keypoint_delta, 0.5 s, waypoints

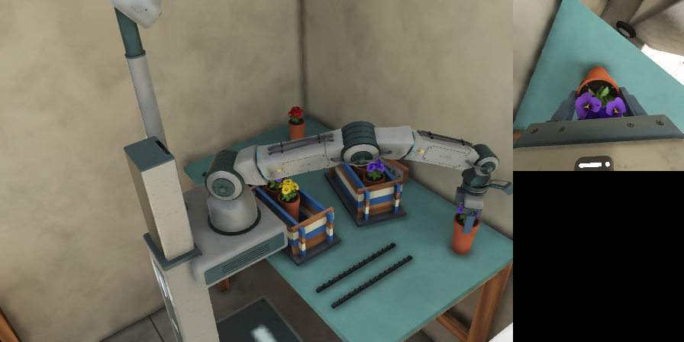R 546 1011 1065, -1 100 0, -32 0 -95, 72. Base. Camera 1913, -5 59 81, 100 9 0

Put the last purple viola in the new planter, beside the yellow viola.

R474397495509500489491499512 B500500500
